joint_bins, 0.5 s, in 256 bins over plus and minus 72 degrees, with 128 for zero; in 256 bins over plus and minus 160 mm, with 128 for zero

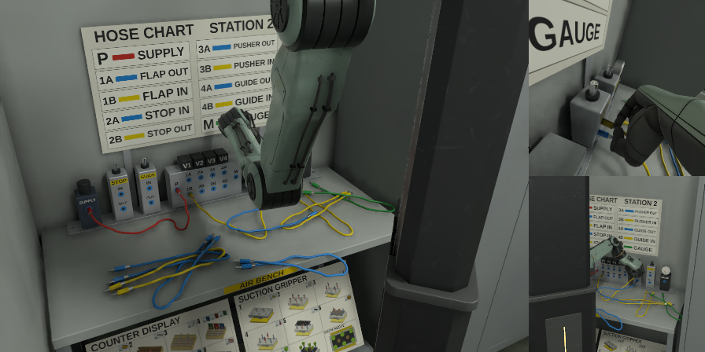R joints 54 21 76 -36 -78 91, 349 -570 86, 20 -23 -95, -75 -67 0, 0, tips 19 47 128, 25 66 132, 9 54 76, -13 52 67. Torso joints 761. Base. Camera -57 642 733, 28 -84 -46, -95 -32 0

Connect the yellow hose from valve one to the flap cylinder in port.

129 121 139 129 124 125 0 124 102 142 122 156 144 127 128 135 128 127 135 128 128 128 128
